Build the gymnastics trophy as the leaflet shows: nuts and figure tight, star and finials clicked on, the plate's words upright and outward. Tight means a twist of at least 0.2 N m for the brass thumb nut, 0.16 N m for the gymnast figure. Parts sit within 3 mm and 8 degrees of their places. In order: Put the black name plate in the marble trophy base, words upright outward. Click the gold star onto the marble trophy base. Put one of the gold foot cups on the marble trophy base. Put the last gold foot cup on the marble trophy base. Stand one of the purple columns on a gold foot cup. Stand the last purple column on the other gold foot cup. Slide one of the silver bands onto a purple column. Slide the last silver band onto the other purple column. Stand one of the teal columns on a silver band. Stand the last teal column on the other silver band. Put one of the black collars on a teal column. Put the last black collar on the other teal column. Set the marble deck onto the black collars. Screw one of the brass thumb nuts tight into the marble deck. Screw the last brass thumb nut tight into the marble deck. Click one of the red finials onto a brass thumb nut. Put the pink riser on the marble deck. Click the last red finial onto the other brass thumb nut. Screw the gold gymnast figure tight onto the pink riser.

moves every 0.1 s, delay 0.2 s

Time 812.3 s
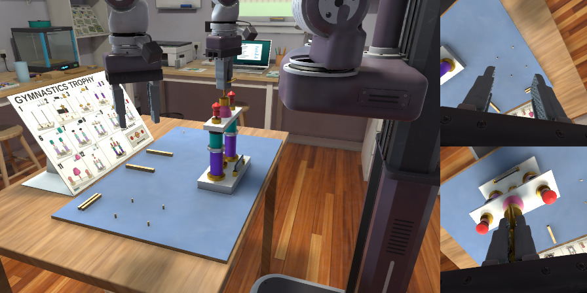C524 R501555464499600499441499420011e538439476 L459557400500600500410500457053e499442398

hold
R502500500502499500505
hold
hold
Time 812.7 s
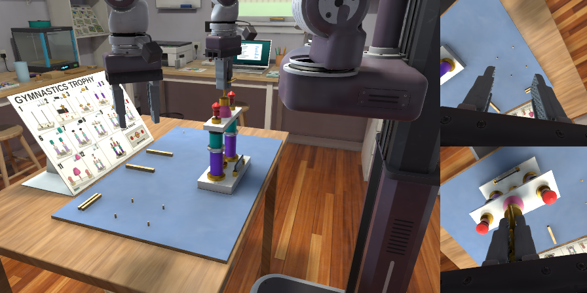C524 R501555464500600499441499419010e538439475 L459557400500600500410500457053e499442398

hold
R501499500500500500506
hold
hold
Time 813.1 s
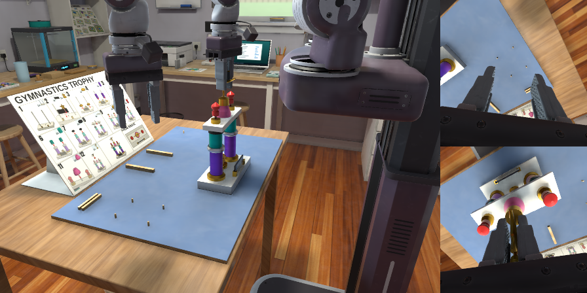C524 R501555464500600500441500419016e538439475 L459557400500600500410500457053e499442398

hold
R501500501500500500510
hold
hold
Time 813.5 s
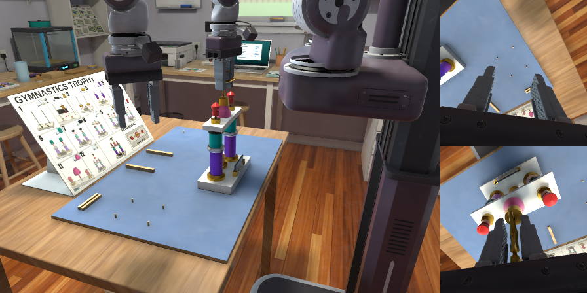C524 R501555464500600500441500419021e538439475 L459557400500600500410500457053e499442399

hold
R502499500
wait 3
R501499501500502500492
R500499501500505500468
